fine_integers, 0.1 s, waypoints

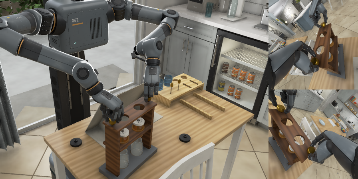R 593 -201 309, -1 -1 -100, 85 53 -1, 13, tips 17 25 123, 25 65 125, 6 45 64, -14 43 56. L 555 27 308, 4 0 -100, -73 68 -3, 18, tips 17 -23 123, 26 -70 125, 6 -44 75, -13 -40 66. Base. Camera 1259 -703 937, -64 58 -51, 66 75 3
59297,-20075,30922,-15247,-27451,147,1312,1701,2547,12346,2516,6525,12488,560,4494,6351,-1356,4279,5617,55505,2696,30779,-12386,28497,-277,1768,1685,-2269,12333,2559,-6975,12482,560,-4399,7476,-1311,-4022,6631,0,0,0

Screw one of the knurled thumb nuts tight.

59335,-20097,30971,-15251,-27469,233,0,2105,4123,11943,2419,5053,11982,560,4501,6439,-1354,4282,5610,55523,2659,30766,-12199,28572,-327,1297,1690,-2666,12334,2559,-6575,12482,560,-4402,7400,-1340,-4017,6536,-2,2,-3
